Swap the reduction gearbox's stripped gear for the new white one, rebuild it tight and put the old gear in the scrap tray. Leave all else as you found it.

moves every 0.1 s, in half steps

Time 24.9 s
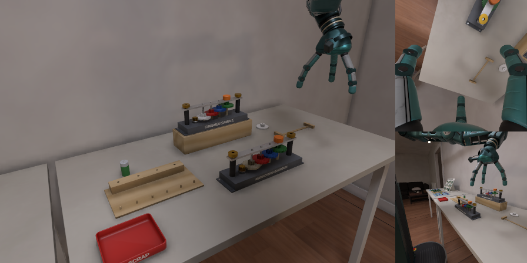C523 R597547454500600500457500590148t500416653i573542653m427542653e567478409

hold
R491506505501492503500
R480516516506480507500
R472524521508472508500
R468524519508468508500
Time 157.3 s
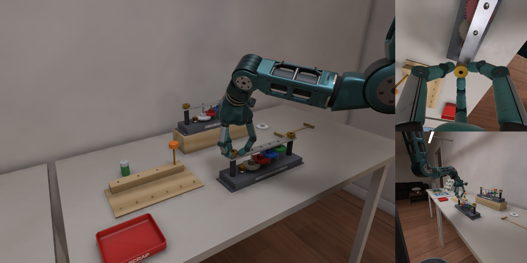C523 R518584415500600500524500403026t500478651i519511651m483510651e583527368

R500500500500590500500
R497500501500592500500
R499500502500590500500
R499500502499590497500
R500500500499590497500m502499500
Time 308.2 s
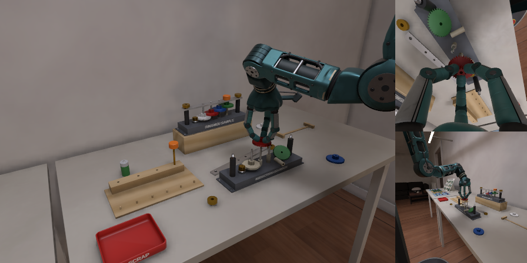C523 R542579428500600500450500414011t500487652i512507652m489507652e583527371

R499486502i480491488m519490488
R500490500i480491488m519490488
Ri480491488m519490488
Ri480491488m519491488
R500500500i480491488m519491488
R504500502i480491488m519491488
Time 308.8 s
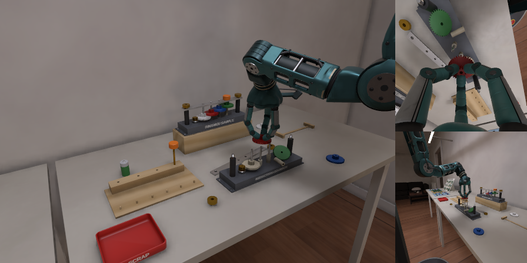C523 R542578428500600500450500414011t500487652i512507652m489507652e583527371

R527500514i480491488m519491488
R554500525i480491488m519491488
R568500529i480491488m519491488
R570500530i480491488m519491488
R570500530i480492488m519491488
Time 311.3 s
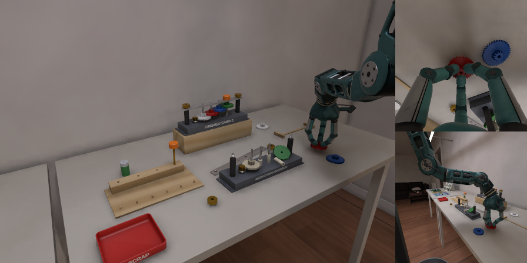C523 R603603462500600500450500413010t500487652i512507652m488507652e593525383

R500512500i479494488m519492489
R500508500i479494488m519492489
R500506500i479494488m519492489
R500506500i479494489m519492489
R500506500i479494488m519492488
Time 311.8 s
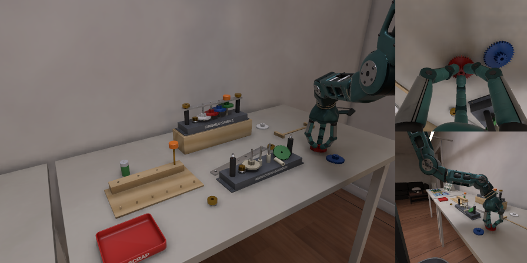C523 R603605462500600500450500414010t500487652i512507652m488507652e593525384

R498504499i479494488m519492488
Ri479494488m520492488
Rt499516491i479494488m520492488
Rt499516491i479494488m520492488
Ri479494488m520492488
Ri479494488m520492488
Rt499513494i484495492m515494492
Rt500504498i494498498m505498498
Rt500499500i501500500m499500500
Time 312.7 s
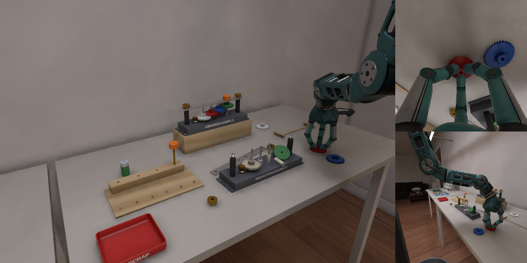C523 R603605462500600500450500414011t500486652i512507652m488507652e593525384

Rt500499500
R502498501t500499499i501501499m499501499
Rt500498499i502501499m498501499
Rt500494500i505503500m495503500
Rt500493500i506504500m494504500
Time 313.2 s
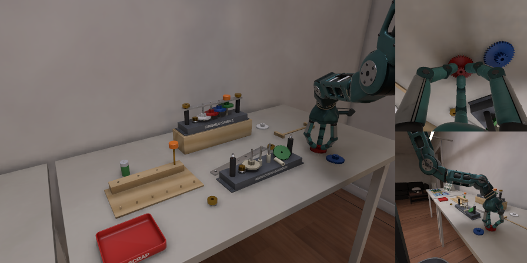C523 R603605462500600500450500414019t500482652i516509651m485509652e593525384

Ri504502501m495503501
Ri502501501
hold
hold
R498482499
R498464499
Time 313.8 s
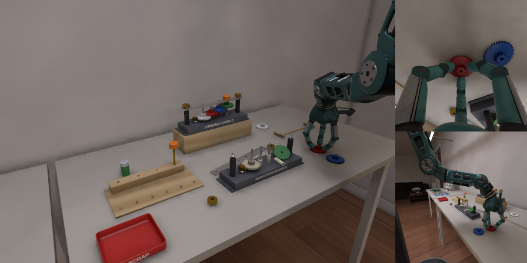C523 R603603462500600500450500414029t500477652i520511653m480511652e593525384

R500458500
R498456499
R486450492
R474444485
R469442480
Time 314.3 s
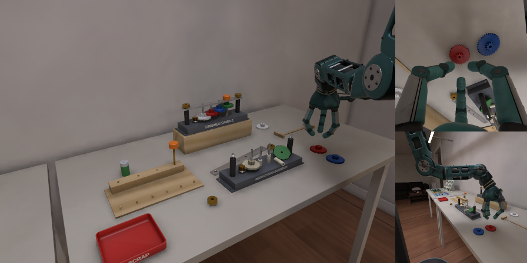C523 R600590460500600500450500414029t500477652i520511653m480511652e592526379

R466446479
R453460473
R441478464
R436486462
R434488461
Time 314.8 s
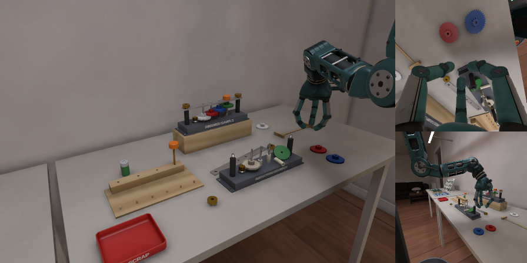C523 R587581452500600500450500414029t500477652i520511653m480511652e591527372

R434488461
R434488461
R433492463
R432500465
R434504465
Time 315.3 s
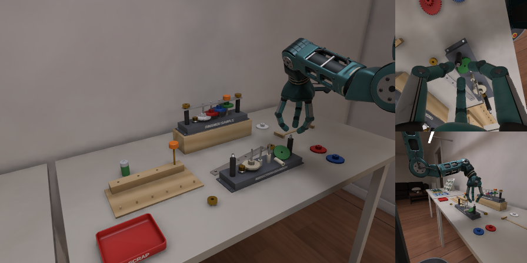C523 R568578441501600500450501414029t500477652i520511653m480511652e590528368

R433502467
R432502467
R432502467
R432502467
R432502467
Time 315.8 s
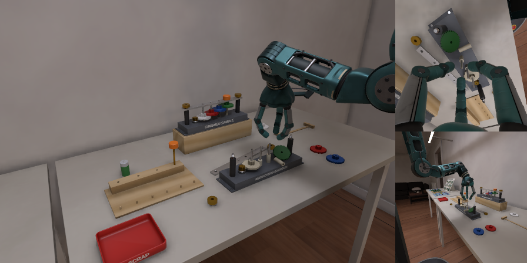C523 R550579432501600500450501414029t500477652i520511653m480511652e587527369

R432504467
R435504468i499499500m501500500
R454506476i500500499
R471510486i499500500
R482514492t500501500
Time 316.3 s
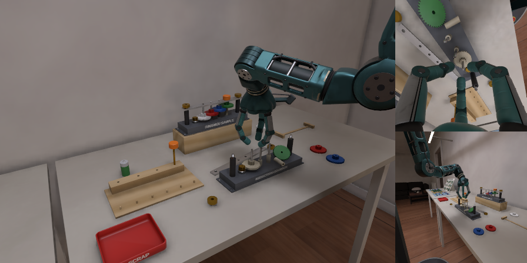C523 R536581425501600500450500414029t500477652i519511652m481511652e581527371

R485512494
R491508496
hold
hold
hold
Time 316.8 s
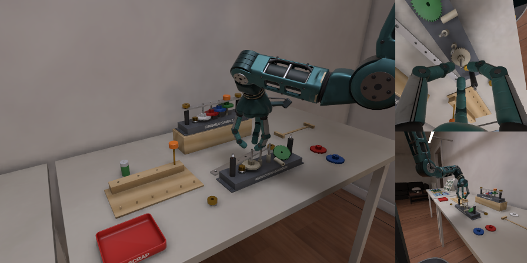C523 R534582424500600500450500414028t500478652i519511653m481511652e580526372

R500508500
R500518500t500499500
R500522500t500500501
R500522500
R503522499t500501500
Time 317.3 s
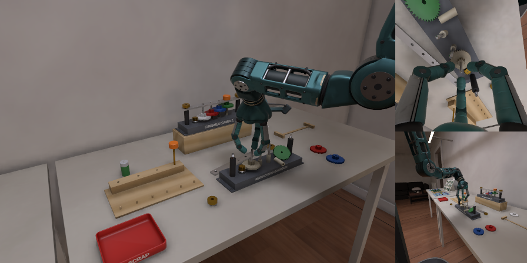C523 R534587424500600500450500414028t500478653i519511653m481511652e580526372

R503522499i499499500m501500500
R500522500500502500500t500501500
R500522500
R500522500
R500522500
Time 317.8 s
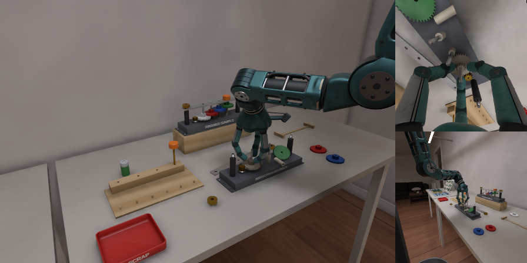C523 R534594424500600500449500414026t500479653i518510653m481511652e579526372

R500516500
R500510500
R500508500
R500508500
R500508500
